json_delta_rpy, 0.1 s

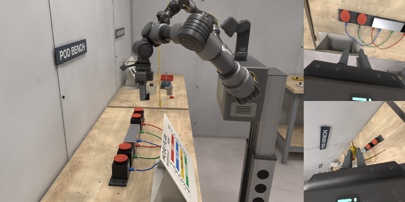R 548 -406 618, 58 43 -69, -28 -69 -67, 13. L 507 295 376, 0 0 -100, -2 -100 0, 28. Base. Camera 323 1368 733, 13 -94 -33, -99 -13 0

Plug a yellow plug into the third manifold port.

{"right": {"position": {"x": -2.8, "y": 0.5, "z": -4.5}, "rotation": {"roll": -2.0, "pitch": -0.6, "yaw": 2.4}, "grip": 0.00}}
